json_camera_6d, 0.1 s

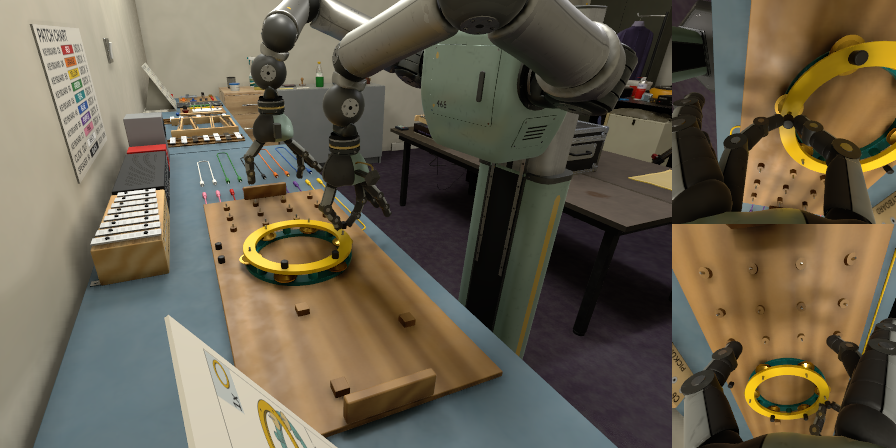R -145 -119 946, 0 90 43, 94 -15 32, 100, tips 0 -60 145, 23 100 131, 0 58 147, -23 103 129. L 21 -8 816, 3 90 44, -86 25 -45, 10, tips 0 20 145, 23 -90 138, 0 -8 146, -23 -96 135. Base. Camera 1239, 0 -90 -43
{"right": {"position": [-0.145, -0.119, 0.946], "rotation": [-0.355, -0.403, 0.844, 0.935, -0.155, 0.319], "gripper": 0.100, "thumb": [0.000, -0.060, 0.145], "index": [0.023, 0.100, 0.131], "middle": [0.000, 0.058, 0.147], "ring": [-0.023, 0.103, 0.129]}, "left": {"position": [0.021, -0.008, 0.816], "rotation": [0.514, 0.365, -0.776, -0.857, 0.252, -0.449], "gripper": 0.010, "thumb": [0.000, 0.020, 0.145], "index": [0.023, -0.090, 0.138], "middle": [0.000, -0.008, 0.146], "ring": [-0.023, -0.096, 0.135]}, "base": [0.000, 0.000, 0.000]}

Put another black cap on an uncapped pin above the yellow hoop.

{"right": {"position": [-0.145, -0.119, 0.946], "rotation": [-0.355, -0.403, 0.843, 0.935, -0.155, 0.319], "gripper": 0.101, "thumb": [0.000, -0.060, 0.145], "index": [0.023, 0.103, 0.128], "middle": [0.000, 0.058, 0.147], "ring": [-0.023, 0.103, 0.129]}, "left": {"position": [0.020, -0.007, 0.816], "rotation": [0.514, 0.365, -0.776, -0.857, 0.252, -0.449], "gripper": 0.000, "thumb": [0.000, 0.016, 0.144], "index": [0.023, -0.090, 0.138], "middle": [0.000, -0.004, 0.145], "ring": [-0.023, -0.096, 0.135]}, "base": [0.000, 0.000, 0.000]}
